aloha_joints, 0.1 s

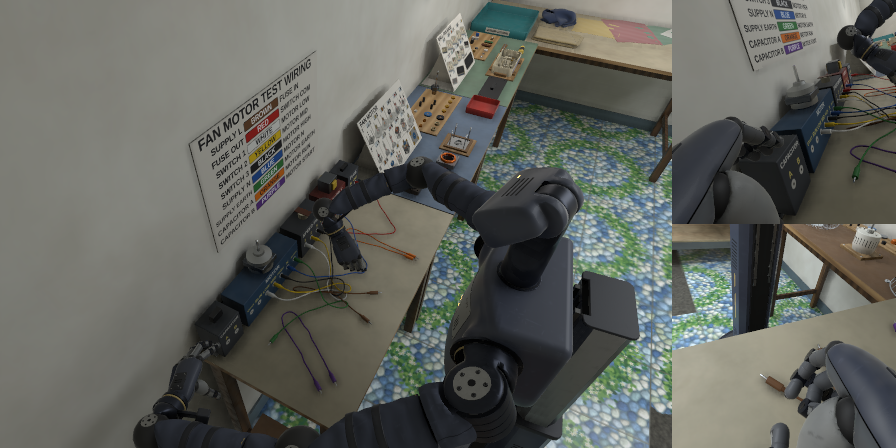R joints 77 42 -102 73 -60 95 87, 433 -276 80, -33 -27 -90, -62 79 -1, 13, tips 17 27 106, 17 67 107, 6 43 74, -10 40 66, -22 39 59. L joints 64 31 -56 28 132 -85 -75, 638 241 152, -16 -58 -80, -44 76 -47, 96, tips 15 12 123, 21 -106 124, 4 -106 125, -13 -107 122, -28 -104 102. Torso joints 733. Camera 188 613 1166, 25 -67 -70, -93 -37 1
[1.120, 0.548, -0.970, 0.496, 2.299, -1.484, -1.309, 1.00, 0.015, 0.012, 0.123, 0.021, -0.106, 0.124, 0.004, -0.106, 0.125, -0.013, -0.107, 0.122, -0.028, -0.104, 0.102, 1.343, 0.737, -1.780, 1.270, -1.042, 1.661, 1.523, 0.13, 0.017, 0.027, 0.106, 0.017, 0.067, 0.107, 0.006, 0.043, 0.074, -0.010, 0.040, 0.066, -0.022, 0.039, 0.059, 0.733]

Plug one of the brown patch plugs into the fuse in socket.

[1.119, 0.549, -0.970, 0.499, 2.299, -1.482, -1.308, 1.00, 0.015, 0.012, 0.123, 0.021, -0.106, 0.124, 0.004, -0.106, 0.125, -0.013, -0.107, 0.122, -0.028, -0.104, 0.102, 1.320, 0.773, -1.755, 1.322, -0.997, 1.562, 1.653, 0.14, 0.016, 0.027, 0.106, 0.017, 0.066, 0.107, 0.006, 0.043, 0.074, -0.010, 0.040, 0.066, -0.021, 0.040, 0.060, 0.733]
